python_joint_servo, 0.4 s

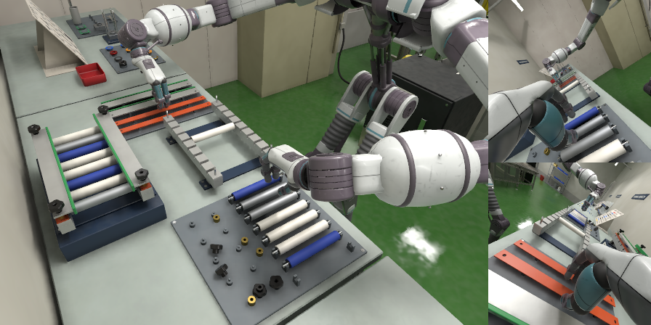R joints 71 55 -47 84 103 -81 -72, 706 -347 53, 1 4 -100, 0 100 4, 32, tips 22 32 153, 33 84 154, 9 85 154. L joints 78 67 -63 98 130 -65 -76, 627 289 110, 0 -31 -95, 0 95 -31, 26, tips 21 -35 153, 33 -81 155, 9 -81 154. Torso joints 483. Base. Camera 1034 774 723, -40 -64 -66, -85 53 0
right.servo_j([1.236, 0.952, -0.812, 1.461, 1.806, -1.416, -1.263])
right.gripper.move(0.032)
right.move_thumb(0.022, 0.032, 0.153)
right.move_index(0.033, 0.084, 0.154)
right.move_middle(0.009, 0.085, 0.154)
left.servo_j([1.354, 1.177, -1.094, 1.707, 2.261, -1.141, -1.330])
left.gripper.move(0.026)
left.move_thumb(0.021, -0.035, 0.153)
left.move_index(0.033, -0.081, 0.155)
left.move_middle(0.009, -0.081, 0.154)
torso.move(0.483)
base.move(0.000, 0.000, 0.000)

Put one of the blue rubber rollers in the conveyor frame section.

right.servo_j([1.236, 0.951, -0.813, 1.460, 1.805, -1.416, -1.263])
left.servo_j([1.324, 1.238, -1.055, 1.562, 2.332, -1.288, -1.480])
left.move_thumb(0.021, -0.036, 0.153)
